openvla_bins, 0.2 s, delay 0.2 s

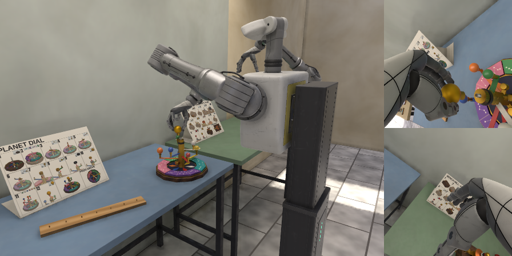R 338 -348 1637, 1 97 26, -80 -14 59, 104, tips 9 -10 133, 25 112 135, 7 113 135, -11 113 131. L -73 1 1407, -5 99 -12, 99 4 -12, 34, tips 14 -25 134, 26 -75 135, 7 -76 135, -11 -46 61. Base. Camera 611, -1 -97 -26

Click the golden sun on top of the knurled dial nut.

128 128 128 128 128 128 255 128 128 128 128 128 128 128 128 128 128 128 128 127 130 129 128 128 128 47 128 128 128 128 128 128 128 128 128 128 128 128 128 128 128
